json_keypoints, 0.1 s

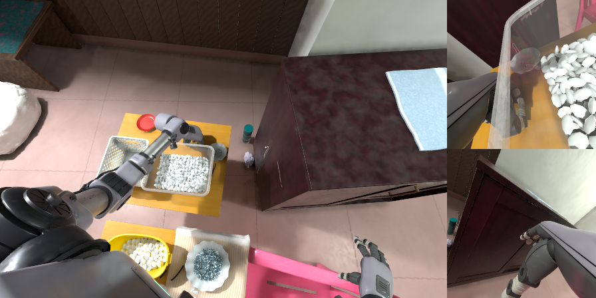R 373 -315 221, 23 7 -97, 97 9 24, 96, tips 15 -12 123, 26 105 124, 5 106 125, -16 106 122, -40 102 103. L 409 376 -2, -15 7 -99, -77 62 16, 0, tips 15 -40 108, 21 -52 109, 5 -43 71, -11 -40 63, -27 -38 57. Base. Head 38 69. Camera 204 35 905, 29 22 -93, 62 -79 0
{"right": {"points": [345.3, -323.1, 337.1, 316.9, -320.3, 206.9, 429.1, -310.1, 234.3], "thumb": [15.0, -12.0, 123.1], "index": [25.9, 105.4, 124.4], "middle": [5.0, 106.2, 125.3], "ring": [-16.1, 106.2, 121.7], "little": [-39.7, 102.0, 103.2]}, "left": {"points": [426.7, 367.4, 116.7, 400.9, 381.8, -0.1, 416.2, 369.3, -3.3], "thumb": [15.3, -39.8, 108.4], "index": [21.3, -51.7, 109.4], "middle": [5.0, -43.5, 70.7], "ring": [-11.4, -40.3, 63.1], "little": [-27.1, -37.6, 57.2]}, "base": [0.0, 0.0, 0.000], "head": [0.666, 1.200]}

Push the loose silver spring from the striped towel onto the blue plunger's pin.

{"right": {"points": [345.2, -323.1, 337.1, 316.8, -320.2, 206.9, 429.0, -310.1, 234.3]}, "left": {"points": [426.6, 367.5, 116.5, 400.8, 381.8, -0.2, 416.1, 369.4, -3.4], "thumb": [15.4, -41.5, 108.1], "index": [21.3, -49.7, 108.5], "middle": [5.0, -43.4, 70.3], "ring": [-11.3, -40.1, 62.8], "little": [-27.1, -38.6, 56.2]}}
